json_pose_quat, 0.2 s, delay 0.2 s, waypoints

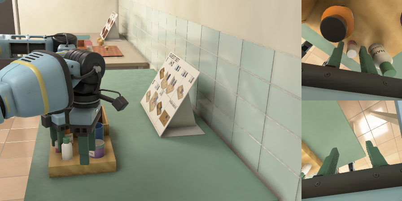R 522 -300 1006, 1 0 -100, -13 -99 0, 59. L 391 30 866, 0 1 -100, 60 -80 0, 34. Base. Camera 598 -1041 1391, 9 94 -33, 100 -9 2
{"right": {"position": [0.522, -0.300, 1.006], "rotation": [0.001, -0.998, 0.068, -0.003], "gripper": 0.059}, "left": {"position": [0.391, 0.030, 0.866], "rotation": [0.003, -0.948, -0.318, 0.000], "gripper": 0.034}, "base": [0.000, 0.000, 0.000]}

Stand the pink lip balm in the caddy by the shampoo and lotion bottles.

{"right": {"position": [0.523, -0.300, 1.006], "rotation": [0.000, -0.998, 0.068, -0.009]}, "left": {"position": [0.391, 0.032, 0.913], "rotation": [0.002, -0.949, -0.315, -0.004], "gripper": 0.045}}
